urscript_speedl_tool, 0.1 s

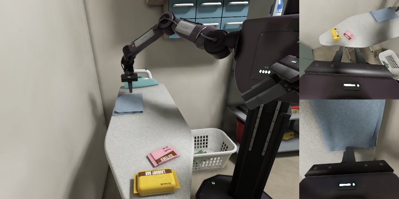R -150 357 1016, 0 100 0, -100 0 -9, 0. L 236 153 336, -69 68 24, 33 0 95, 38. Camera 1269, -2 39 92, 100 4 0

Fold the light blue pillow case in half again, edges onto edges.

speedl(in_tool([0.025, 0.109, 0.023, 0.00, 0.00, 0.00]), a=5) # right
rq_move(255) # right
speedl(in_tool([0.001, -0.004, 0.003, 0.00, 0.00, 0.00]), a=5) # left
rq_move(167) # left
